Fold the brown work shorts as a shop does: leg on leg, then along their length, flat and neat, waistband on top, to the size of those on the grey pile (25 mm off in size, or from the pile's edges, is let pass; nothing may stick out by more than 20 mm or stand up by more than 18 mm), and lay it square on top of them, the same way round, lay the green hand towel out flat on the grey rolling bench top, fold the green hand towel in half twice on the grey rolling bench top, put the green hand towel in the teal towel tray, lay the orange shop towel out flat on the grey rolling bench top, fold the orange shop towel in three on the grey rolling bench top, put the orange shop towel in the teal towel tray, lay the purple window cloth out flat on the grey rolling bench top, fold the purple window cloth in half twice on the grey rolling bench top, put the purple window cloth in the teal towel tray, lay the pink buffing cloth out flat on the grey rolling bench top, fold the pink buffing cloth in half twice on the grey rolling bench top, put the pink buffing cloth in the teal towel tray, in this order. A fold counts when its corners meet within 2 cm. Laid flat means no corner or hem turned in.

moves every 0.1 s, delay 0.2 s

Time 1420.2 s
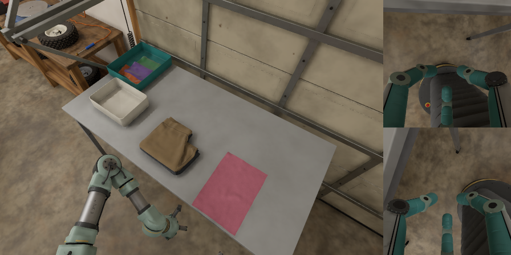C557 R528781256524596516443527422036t500474647i522513647m478513646e569682238 L486780292532594509594469486036t500526647i523487646m478487646e420696330

hold
hold
hold
R502497501501500500500t500502500i499499500m501499500 L502497502500497499500t500498499i499500500m500501500
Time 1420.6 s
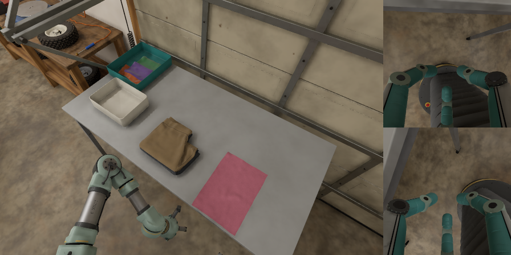C557 R527780254524596517444528422036t500474647i522513647m478513646e569682238 L485779291533594509594469486036t500526647i523487646m478487646e420696330

R504494503t500505498i494497498m505497498 L504494503500493498500t500495498i495503498m505503498
R507490507503499499500t500503500i498499500m502498500 L506491505500488497500t500497500i497501500m502502500
R509487511504499499500t500503499i497498499m503498499 L509488507499485497500t500498499i498501499m502501499
R511485515505499498500t500500501i501500501m500500501 L511486510499482496500t500496499i495503498m505503498
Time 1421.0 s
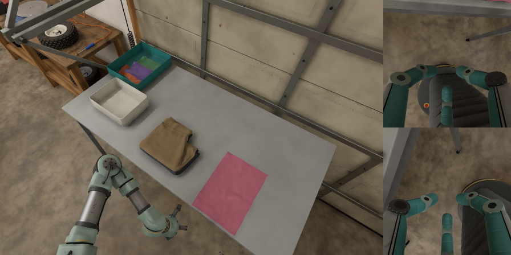C557 R528779255524596517444528422032t500476647i521512646m479512646e569681238 L486779292533594510594468489034t500524646i522487646m478488646e419696330

R513483518505500498500 L512484513499480495500t500499500i499501500m501500500
R513483520505499498500 L513483513500478495500t500497499i496502499m504502499
R513483521505499499500e504485491 L514482514500478494500t500503501i503498502m497498502
R512483520506499499500 L515483513500478494500t500502501
